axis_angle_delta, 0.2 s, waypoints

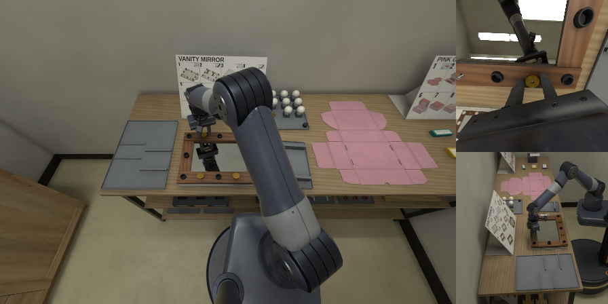R 487 377 859, 0 0 -100, -51 86 0, 35. Base. Camera 9 169 1515, 52 10 -85, 20 -98 0

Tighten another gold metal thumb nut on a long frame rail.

position: 0.0 0.1 0.0; rotation: 0.00 0.00 1.00 29.4
base: 0.0 0.0 0.0
